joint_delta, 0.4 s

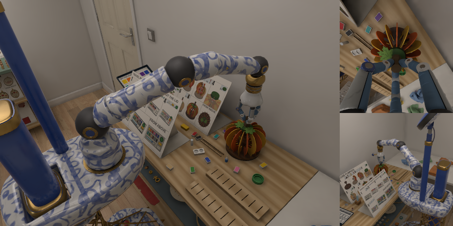R joints 31 58 26 53 -23 73 64, 642 -208 185, 0 0 -100, 28 -96 0, 10, tips 0 -14 145, 11 7 145, -12 4 145. Torso joints 591. Base. Camera -58 -645 821, 45 66 -60, 80 -60 -6

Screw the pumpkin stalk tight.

R497502494496508500643490t500513493i484490490m517492490 T499 B500500500
